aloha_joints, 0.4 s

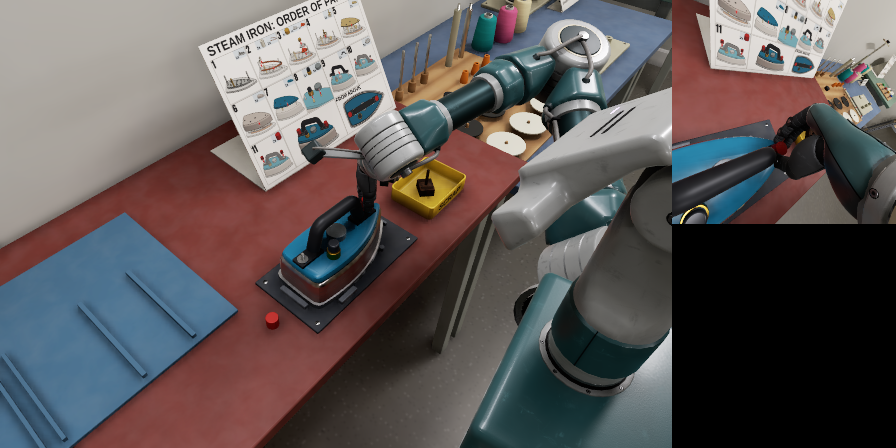R joints 125 61 -114 134 -104 105 -57, 418 -248 104, 0 0 -100, 54 -84 0, 12, tips 15 30 124, 24 57 126, 6 58 125, -10 43 56, -22 42 51. Torso joints 551. Base. Camera 113 308 707, 38 -57 -72, -83 -56 0
[2.183, 1.072, -1.994, 2.343, -1.820, 1.838, -0.997, 0.13, 0.015, 0.030, 0.124, 0.024, 0.057, 0.126, 0.006, 0.058, 0.125, -0.010, 0.043, 0.056, -0.022, 0.042, 0.051, 0.551, 0.000, 0.000, 0.000]

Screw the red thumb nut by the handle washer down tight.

[2.187, 1.073, -1.990, 2.339, -1.815, 1.840, -1.005, 0.11, 0.015, 0.030, 0.124, 0.024, 0.057, 0.125, 0.006, 0.058, 0.125, -0.010, 0.043, 0.056, -0.021, 0.042, 0.051, 0.552, 0.000, 0.000, 0.000]
